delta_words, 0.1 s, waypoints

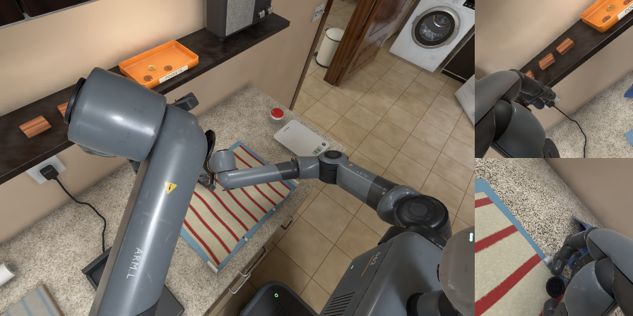R -83 896 503, -1 100 0, -92 -1 39, 17, tips 17 23 107, 26 69 108, 6 43 75, -13 40 66. L -164 379 255, 0 100 0, 73 0 -68, 96, tips 17 13 122, 29 -106 124, 6 -107 125, -18 -107 121. Camera 901, 8 82 57, 100 -9 0

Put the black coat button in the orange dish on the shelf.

R up 1 away 4 tipaway 0t500500500i500500500m500500499r500500500 L away 1
